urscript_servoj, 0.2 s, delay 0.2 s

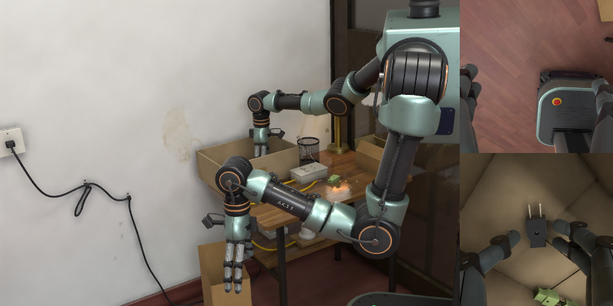R joints 37 28 46 22 -86 -109, 558 -505 36, 1 0 -100, 0 100 0, 37, tips 0 -28 146, 12 26 147, -12 26 147. L joints 6 0 110 0 -115 90, 433 237 86, 0 0 -100, 0 -100 0, 126, tips 0 75 145, 12 -74 147, -12 -74 147. Torso joints 480. Camera 101 1259 781, 29 -89 -36, -96 -28 -8
servoj([0.6410, 0.4929, 0.7985, 0.3897, -1.4968, -1.9090]) # right
rq_move(181) # right
set_thumb([0.000, -0.028, 0.146]) # right
set_index([0.012, 0.026, 0.147]) # right
set_middle([-0.012, 0.026, 0.147]) # right
servoj([0.1023, -0.0024, 1.9118, -0.0034, -2.0106, 1.5698]) # left
rq_move(0) # left
set_thumb([0.000, 0.075, 0.145]) # left
set_index([0.012, -0.074, 0.147]) # left
set_middle([-0.012, -0.074, 0.147]) # left
set_torso([0.480])

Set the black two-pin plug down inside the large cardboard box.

servoj([0.5544, 0.5705, 1.1466, 0.4853, -1.7487, -1.8008]) # right
rq_move(173) # right
set_thumb([0.000, -0.031, 0.146]) # right
set_index([0.012, 0.029, 0.147]) # right
set_middle([-0.012, 0.029, 0.147]) # right
